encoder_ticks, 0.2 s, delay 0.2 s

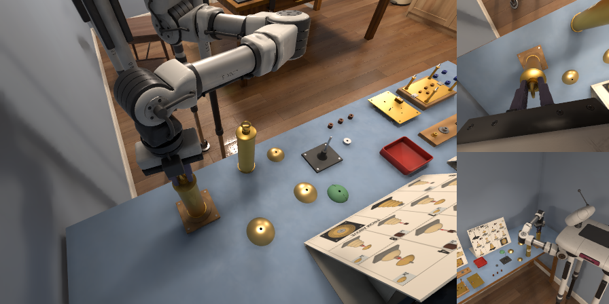R joints -23 95 79 107 81 99 114, 643 -246 192, 0 0 -100, 35 94 0, 21. Torso joints 682. Base. Camera 918 -294 618, -50 32 -81, 61 79 -7
1790,3133,2943,3270,2974,3174,3349,21,682,0,0,2048

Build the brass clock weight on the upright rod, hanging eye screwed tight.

1787,3135,2946,3273,2972,3169,3919,0,680,0,0,2048
